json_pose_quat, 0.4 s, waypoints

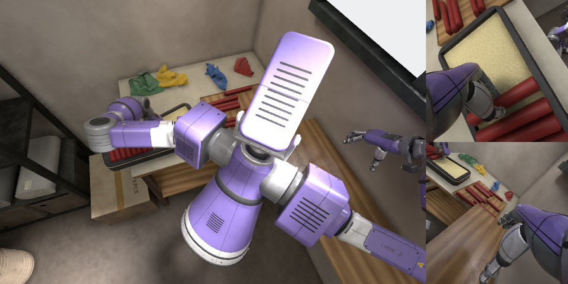R 331 -270 372, 0 0 -100, 47 88 0, 96, tips 15 -12 123, 21 106 124, 4 106 125, -13 107 122. L 68 541 78, -41 19 -89, -82 36 46, 11, tips 15 -29 124, 15 -64 126, 7 -45 62, -10 -43 55. Base. Camera -229 -63 1006, 41 30 -86, 60 -80 0
{"right": {"position": [0.331, -0.270, 0.372], "rotation": [0.002, -0.240, -0.971, 0.001], "gripper": 0.096, "thumb": [0.015, -0.012, 0.123], "index": [0.021, 0.106, 0.124], "middle": [0.004, 0.106, 0.125], "ring": [-0.013, 0.107, 0.122]}, "left": {"position": [0.068, 0.541, 0.078], "rotation": [0.124, 0.531, -0.814, -0.200], "gripper": 0.011, "thumb": [0.015, -0.029, 0.124], "index": [0.015, -0.064, 0.126], "middle": [0.007, -0.045, 0.062], "ring": [-0.010, -0.043, 0.055]}, "base": [0.000, 0.000, 0.000]}

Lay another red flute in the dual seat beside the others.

{"right": {"position": [0.331, -0.270, 0.373], "rotation": [0.001, -0.245, -0.969, 0.001]}, "left": {"position": [0.068, 0.541, 0.082], "gripper": 0.015, "thumb": [0.015, -0.025, 0.124], "index": [0.015, -0.067, 0.126], "ring": [-0.010, -0.042, 0.056]}, "base": [-0.001, 0.000, 0.000]}
